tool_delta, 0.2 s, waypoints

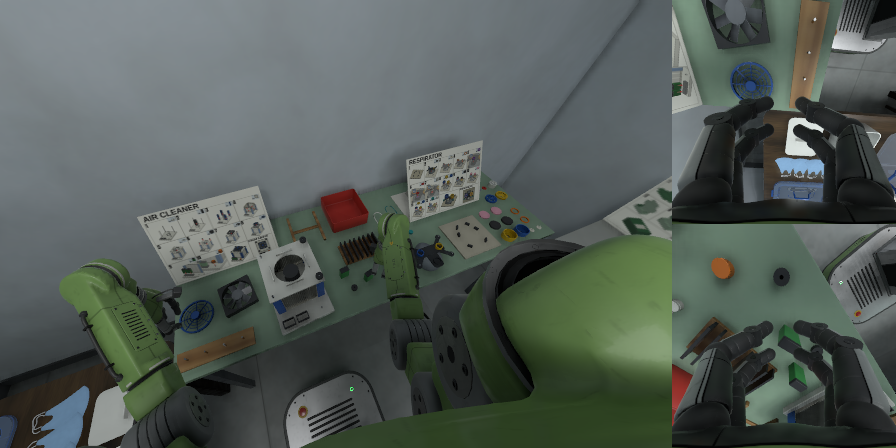R 166 789 413, -1 100 0, -31 0 -95, 22, tips 19 -19 147, 18 19 146, -18 19 146, -18 -19 147. L -461 676 188, 0 100 0, 41 0 -91, 23, tips 19 20 147, 18 -20 146, -18 -20 146, -18 20 146. Base. Head -21 52. Camera 886, 0 79 62, 100 0 0

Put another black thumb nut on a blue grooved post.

R541497520500501533501t500499500i500500500m500500500r500500500 L499500500500500500499t500500499i500500500m500500500r500500500 B500500500 E500500
